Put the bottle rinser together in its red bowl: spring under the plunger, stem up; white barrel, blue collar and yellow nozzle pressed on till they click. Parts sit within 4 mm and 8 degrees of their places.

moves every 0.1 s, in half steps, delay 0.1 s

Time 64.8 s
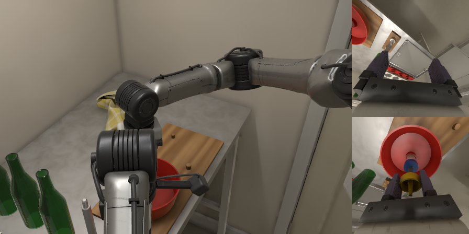C538 R483656409499600501595501530043e550618456 L488628335500600501502501400094e500606259

R502486499
R501478502
R498476501
R498480501
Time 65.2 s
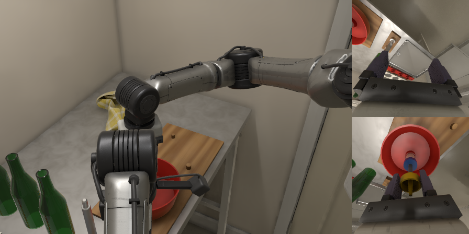C538 R483652409499600501595501530043e549617456 L488627335500600501502501400094e500606259

R500488500
R500494500
R500496500
hold
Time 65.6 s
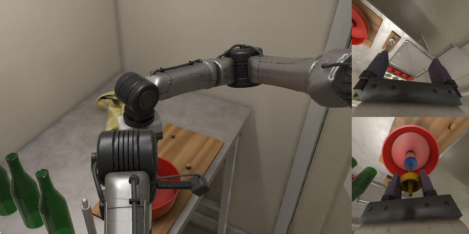C538 R483651409499600501595501530043e549616456 L488627335500600500502500400094e500606259

hold
R500508500
R501518502
R501520502
R498518501
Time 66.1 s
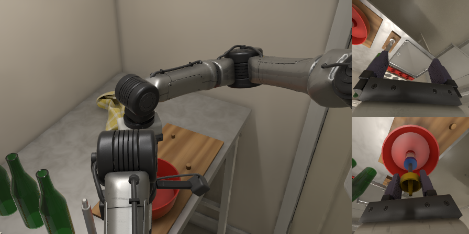C538 R483653409499600501595501530043e550617456 L488627335500600500502500400094e500606259

R498514501
R500510500500500500516
hold
hold
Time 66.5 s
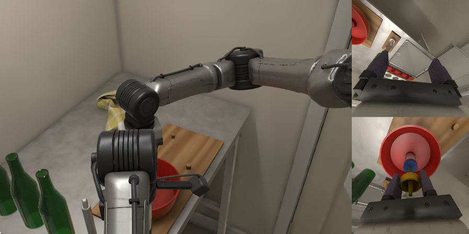C538 R483656409499600500595501530043e550618456 L488628335500600500502500400094e500606259

hold
hold
hold
R500496500
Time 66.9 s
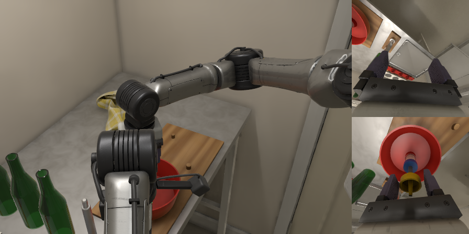C538 R483656409499600500595501530059e550618456 L488628335500600501502500400094e500606259

R500476500
R501452502
R505436509
R514430520
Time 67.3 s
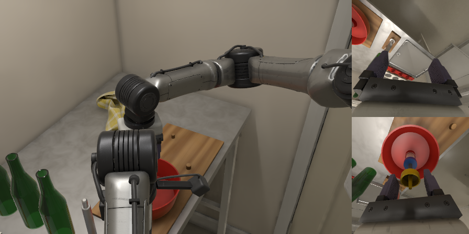C538 R483649409499600500595501530059e549615457 L488627335500600500502500400094e500606259

R532438544
R549454566
R555468574
R550476565
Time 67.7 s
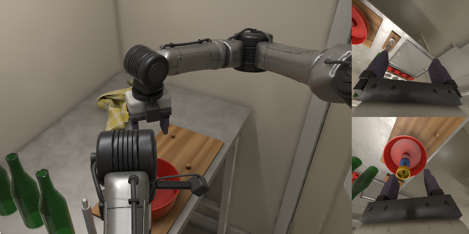C538 R491637420499600501595501530059e561602466 L488628335500600501502501400094e500606259

R535484544
R519490526
R509496513
R504498507
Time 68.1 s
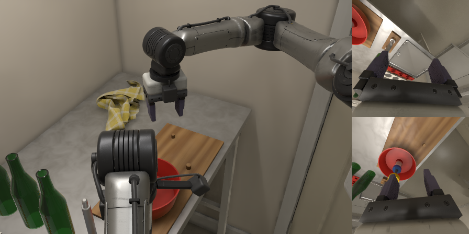C538 R498634429499600500595501530059e569594469 L488628335500600501502501400094e500606259

hold
hold
hold
hold
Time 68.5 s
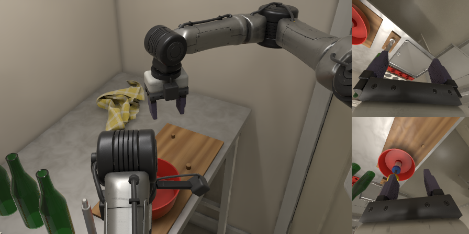C538 R498633429499600500595501530059e569594470 L488628335500600501502501400094e500606259

hold
hold
hold
hold
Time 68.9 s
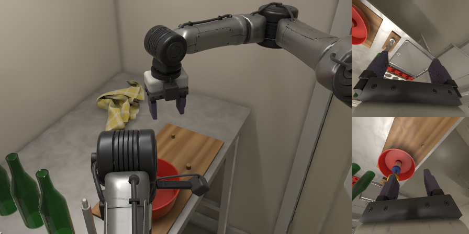C538 R498633429499600500595501530059e569594470 L488628335500600500502500400094e500606259

hold
hold
hold
hold
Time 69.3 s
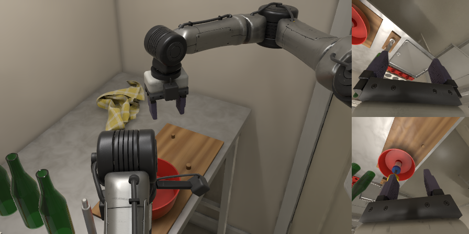C538 R498633429499600500595501530059e569594470 L488628335500600501502500400094e500606259

done
